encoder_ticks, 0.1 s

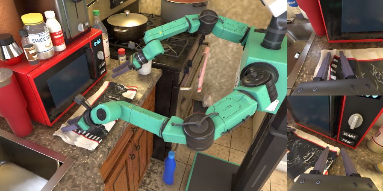R joints 106 4 -115 57 -103 29 49, 668 107 77, 77 36 -53, 42 -91 0, 40. L joints 59 56 -62 70 50 -33 -151, 699 436 17, 83 7 -56, 8 -100 0, 30. Torso joints 709. Camera 202 842 622, 31 -72 -62, -92 -39 0
3249,2089,736,2692,871,2384,2602,40,2723,2691,1341,2849,2620,1673,329,30,709

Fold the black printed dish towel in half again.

3249,2089,736,2690,871,2384,2601,40,2736,2691,1339,2835,2653,1666,297,35,709
